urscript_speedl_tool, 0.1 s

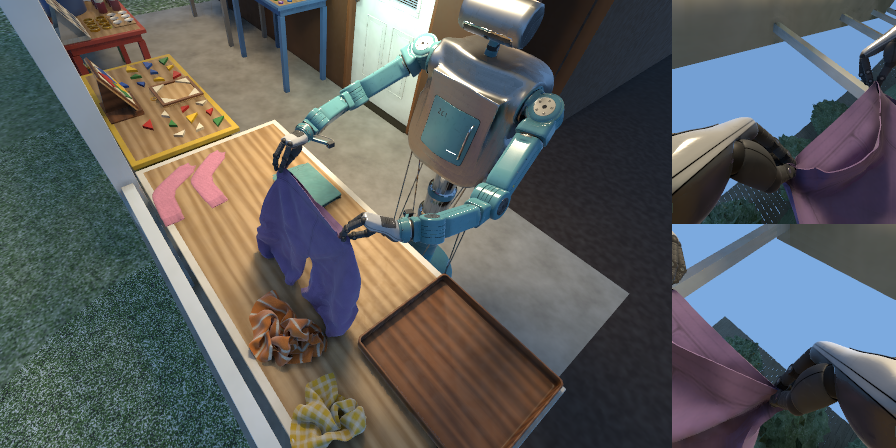R -145 734 826, -42 64 -64, -35 -77 -54, 0, tips 15 39 125, 22 49 125, 3 47 126. L 56 734 564, -77 64 -4, 64 77 3, 0, tips 15 -45 122, 21 -55 126, 5 -52 124. Base. Camera 1970, 3 77 64, 100 -4 0

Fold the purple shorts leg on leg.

speedl(in_tool([0.039, -0.144, -0.018, 0.19, 0.02, -0.03]), a=5) # right
rq_move(255) # right
set_thumb([0.000, 0.000, 0.000]) # right
set_index([0.000, 0.000, 0.000]) # right
set_middle([0.000, 0.000, 0.000]) # right
speedl(in_tool([0.060, 0.142, -0.002, -0.22, 0.03, 0.02]), a=5) # left
rq_move(255) # left
set_thumb([0.000, 0.000, 0.000]) # left
set_index([0.000, 0.000, 0.000]) # left
set_middle([0.000, 0.000, 0.000]) # left
set_base([0.000, 0.000, 0.00])
